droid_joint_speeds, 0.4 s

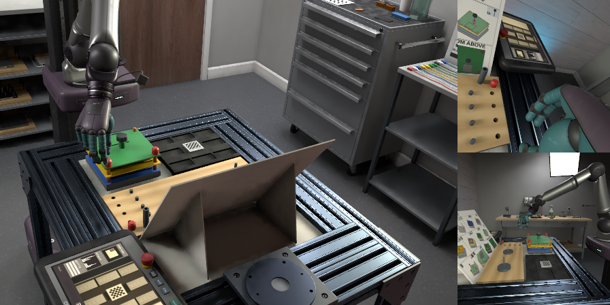R joints -14 28 -32 93 3 25 26, 626 -128 983, 8 4 -100, 80 -60 4, 30, tips 15 24 125, 23 69 125, 7 69 125, -10 40 66, -21 39 60. Torso joints 615. Base. Camera 1597 -443 1643, -69 49 -53, 53 84 9

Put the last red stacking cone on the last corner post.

[-0.20, 0.54, -0.38, -0.60, 0.15, 0.46, 0.71, 0.69, 0.000, 0.000, 0.000, 0.000, 0.000, 0.000, 0.000, 0.000, 0.000, 0.000, 0.000, 0.000, 0.000, 0.000, 0.000, -0.001, 0.000, 0.000, 0.000]
